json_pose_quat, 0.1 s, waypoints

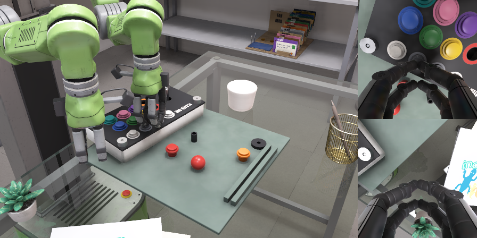R 462 -248 113, -3 -2 -100, 73 -68 -1, 0, tips 18 -4 147, 18 6 147, -18 6 146, -18 -5 146. L 455 -45 80, 0 0 -100, -28 96 0, 0, tips 18 7 147, 18 -7 148, -18 -6 147, -18 8 147. Base. Camera 912 -600 551, -47 69 -55, 84 55 -2
{"right": {"position": [0.462, -0.248, 0.113], "rotation": [0.003, 0.917, 0.398, -0.016], "gripper": 0.000, "thumb": [0.018, -0.004, 0.147], "index": [0.018, 0.006, 0.147], "middle": [-0.018, 0.006, 0.146], "ring": [-0.018, -0.005, 0.146]}, "left": {"position": [0.455, -0.045, 0.080], "rotation": [0.001, 0.140, -0.990, 0.000], "gripper": 0.000, "thumb": [0.018, 0.007, 0.147], "index": [0.018, -0.007, 0.148], "middle": [-0.018, -0.006, 0.147], "ring": [-0.018, 0.008, 0.147]}, "base": [0.000, 0.000, 0.000]}

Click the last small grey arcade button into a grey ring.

{"right": {"position": [0.461, -0.248, 0.113], "rotation": [0.005, 0.920, 0.391, -0.017], "thumb": [0.018, 0.006, 0.142], "index": [0.018, -0.008, 0.140], "middle": [-0.018, -0.006, 0.140], "ring": [-0.018, 0.009, 0.140]}, "left": {"position": [0.456, -0.047, 0.072], "thumb": [0.018, -0.005, 0.142], "index": [0.018, 0.010, 0.140], "middle": [-0.018, 0.008, 0.140], "ring": [-0.018, -0.006, 0.141]}, "base": [0.000, -0.001, 0.000]}
